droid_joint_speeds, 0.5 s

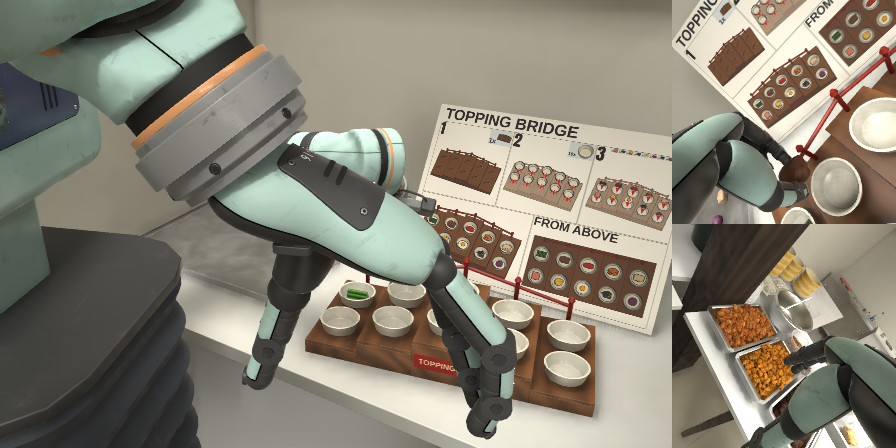R joints 78 81 -67 138 -143 92 -128, 390 -210 373, 0 0 -100, 100 0 0, 81, tips 13 -10 103, 18 89 104, 3 89 105. L joints 3 40 -15 113 52 -134 143, 355 405 115, 0 -1 -100, -25 -97 1, 10, tips 12 -22 104, 13 -55 105, 6 -36 59. Torso joints 414. Base. Camera 420 -430 557, -18 89 -43, 98 19 0

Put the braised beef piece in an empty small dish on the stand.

[0.00, 0.00, 0.00, 0.00, 0.00, 0.00, 0.00, 0.00, 0.000, 0.000, 0.000, 0.000, 0.000, 0.000, 0.000, 0.000, 0.000, 0.08, -0.13, -0.11, -0.25, -0.16, 0.08, 0.12, 1.00, 0.000, 0.000, 0.000, 0.000, 0.000, 0.000, 0.000, 0.000, 0.000, 0.000, 0.000, 0.000, 0.000]
